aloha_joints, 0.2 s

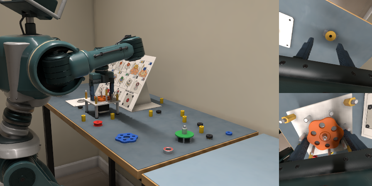R joints 99 -4 -100 89 -81 80 2, 366 110 85, 0 0 -100, 100 0 0, 91. L joints 87 105 -84 106 92 -93 12, 291 544 110, 0 0 -100, -17 99 0, 60. Torso joints 381. Base. Camera -260 -1168 455, 53 81 -24, 83 -55 0
[1.519, 1.828, -1.461, 1.857, 1.602, -1.622, 0.204, 0.55, 1.728, -0.074, -1.738, 1.550, -1.408, 1.398, 0.030, 0.82, 0.381, 0.000, 0.000, 0.000]

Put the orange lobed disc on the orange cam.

[1.519, 1.828, -1.461, 1.857, 1.602, -1.622, 0.204, 0.55, 1.728, -0.075, -1.738, 1.550, -1.408, 1.398, 0.030, 0.95, 0.381, 0.000, 0.000, 0.000]
